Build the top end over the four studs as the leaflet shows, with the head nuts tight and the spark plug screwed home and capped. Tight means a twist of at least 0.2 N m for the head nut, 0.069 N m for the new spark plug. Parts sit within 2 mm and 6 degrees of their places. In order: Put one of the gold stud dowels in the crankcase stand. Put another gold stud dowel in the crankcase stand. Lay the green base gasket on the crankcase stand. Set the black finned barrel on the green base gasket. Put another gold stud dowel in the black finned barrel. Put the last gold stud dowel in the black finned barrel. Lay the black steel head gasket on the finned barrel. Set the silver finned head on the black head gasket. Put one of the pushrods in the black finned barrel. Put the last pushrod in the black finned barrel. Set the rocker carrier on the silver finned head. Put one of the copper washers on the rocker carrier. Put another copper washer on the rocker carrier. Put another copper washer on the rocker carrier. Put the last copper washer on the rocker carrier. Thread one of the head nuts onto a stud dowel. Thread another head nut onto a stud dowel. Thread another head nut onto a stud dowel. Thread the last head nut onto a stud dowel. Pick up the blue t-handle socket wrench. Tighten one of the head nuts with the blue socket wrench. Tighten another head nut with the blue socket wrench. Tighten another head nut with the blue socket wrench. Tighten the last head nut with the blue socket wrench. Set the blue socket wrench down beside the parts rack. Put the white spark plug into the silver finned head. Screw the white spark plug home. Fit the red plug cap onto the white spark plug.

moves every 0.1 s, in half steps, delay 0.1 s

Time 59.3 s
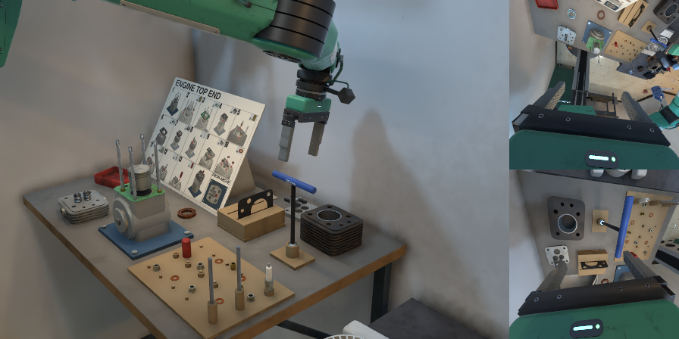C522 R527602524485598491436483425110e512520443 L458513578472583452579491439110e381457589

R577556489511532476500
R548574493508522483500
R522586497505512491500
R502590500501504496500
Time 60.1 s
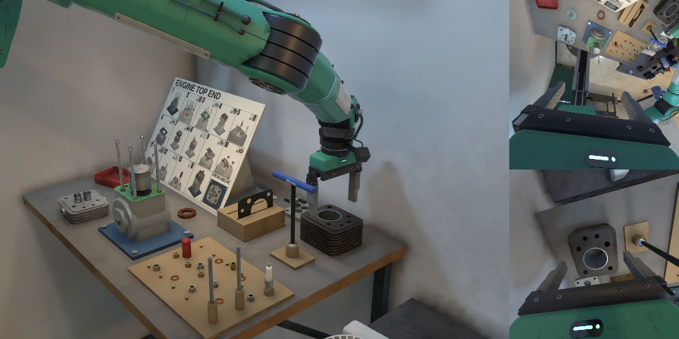C522 R543631522500600500419500441110e508532446 L458513579472583452579491439110e381457589

R496502501e500500514
hold
hold
R496498499
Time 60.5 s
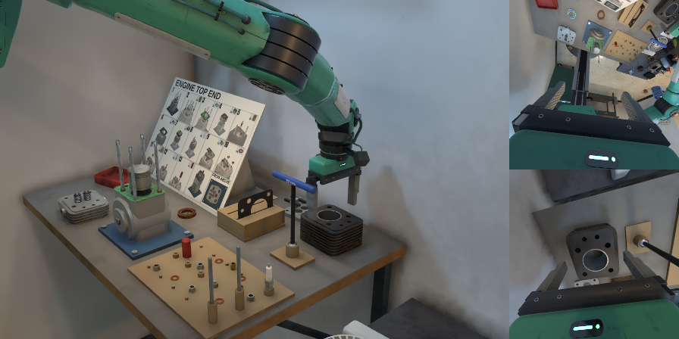C522 R543633522500600500419500441110e508532447 L458513579472583452579491439110e381457589

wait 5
R496496501
hold
hold
hold
R498504500
R498514498
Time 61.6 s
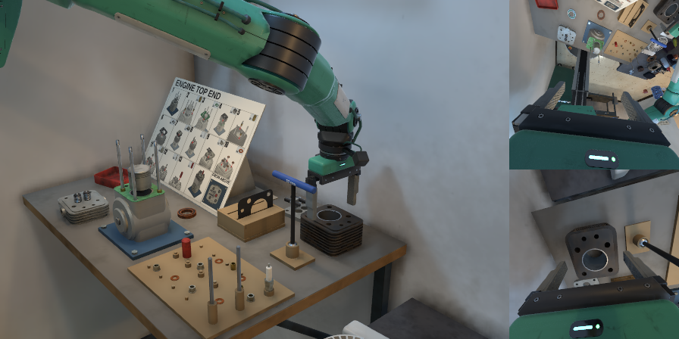C522 R542633522500600500419500441110e508532447 L458513579472583452579491439110e381457589

R498524498
R498530498
R498526498
R496518499
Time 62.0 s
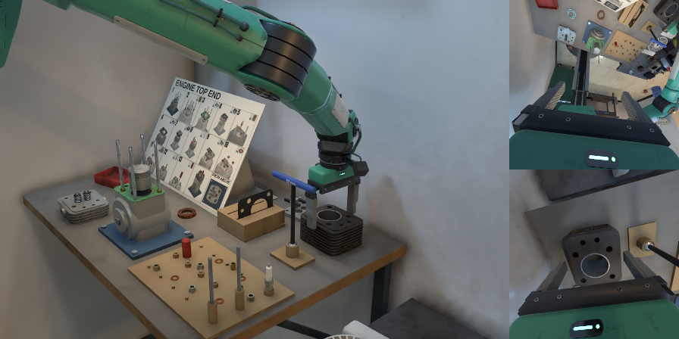C522 R542639521500600500419500441110e507535449 L458513579472583452579491439110e381457589

R496508501
hold
hold
R498496498500500500478
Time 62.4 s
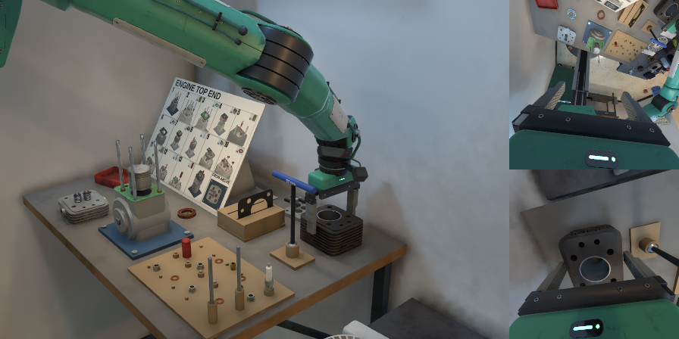C522 R542641522500600500419500441110e506537450 L458513579472583452579491439110e381457589

hold
hold
hold
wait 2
R496484501
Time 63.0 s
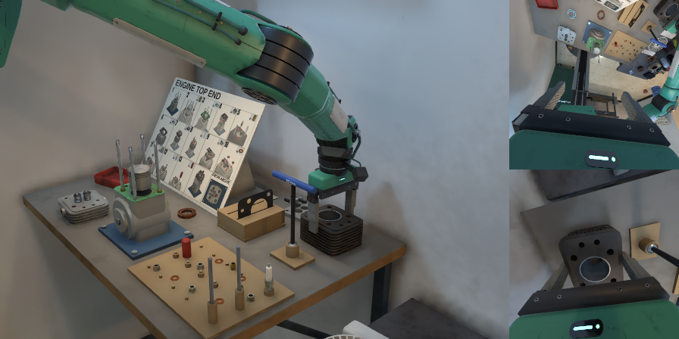C522 R542641521500600500420500441098e506537450 L458513579472583452579491439110e381457589

R498466498
R500430500
R502392502
R498354502e525440464
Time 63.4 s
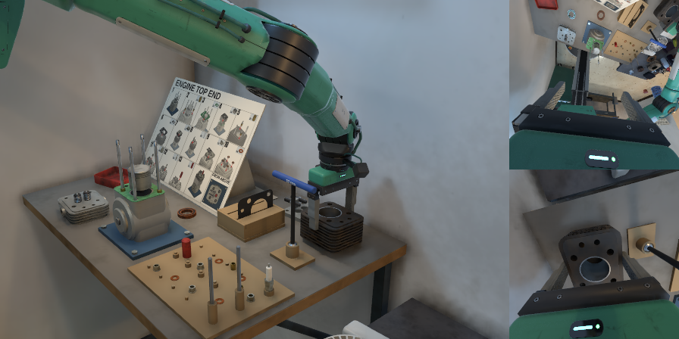C522 R543637521499600499419499441098e507534447 L459513579472583452579491439110e381457589

R496340501e525432464
R498340502e520436467
R498348502502498500500e514446474
R491358507502490500500e511452480
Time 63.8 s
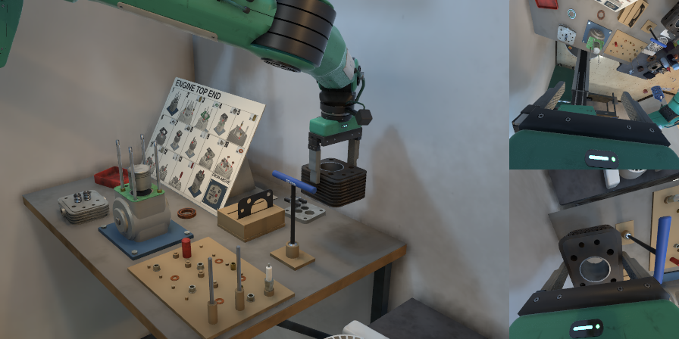C522 R542608521500600499420499441098e512521438 L458513579472583452579491439110e380457589

R473376510502478500500e510456488
R449408509502460498500e507468491
R426436508502444498500e503482493
R413460510500434500500e502490500
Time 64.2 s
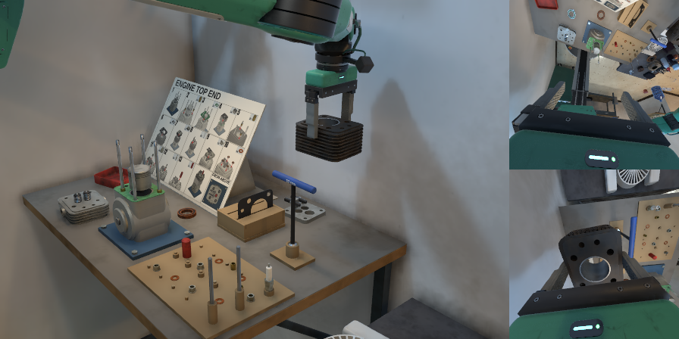C522 R535584522500600499435500424098e514511432 L458513579472583452579491439110e380457589

R409472513500428500500e501498506
R411478513502426500500e501498510
R411480511502426500500e502498512
R411482511500428500500e502500516
